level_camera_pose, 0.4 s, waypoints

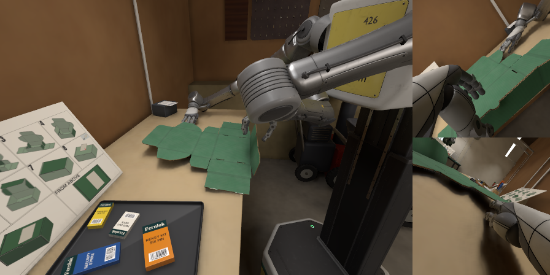R -96 449 1023, -7 92 -40, -16 -40 -90, 37, tips 31 105 101, 29 154 105, 5 162 115, -19 156 105. L 177 327 704, -33 94 5, 89 33 -32, 58, tips 13 -14 134, 25 -88 136, 7 -88 135, -11 -89 132. Camera 1263, -2 43 90, 100 4 0
R476612506493592460484460410037t500500500i500500500m500500500r500500500 L544582426467594505589533468058t500500500i500500500m500500500r500500500

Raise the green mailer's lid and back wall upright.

Ri500499500m500504496 L540575426481598508586520454083t498513500i500487500m500487500r500487500
